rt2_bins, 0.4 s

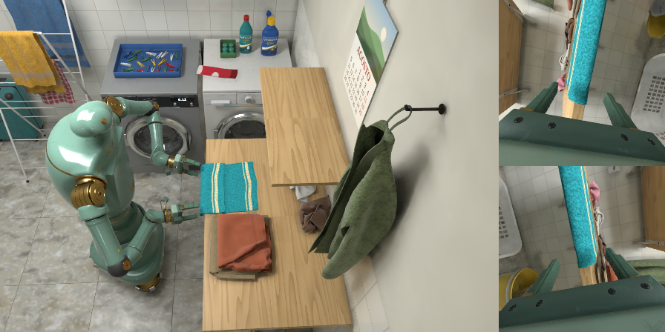R 461 -125 845, 95 25 -17, 17 4 99, 85. L 460 128 848, 95 -25 -17, -17 4 -99, 86. Base. Camera 615 -1070 2450, 6 60 -80, 100 -6 3

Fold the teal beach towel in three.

0 148 127 129 128 128 128 113 148 128 128 128 127 128 113 128 128 128
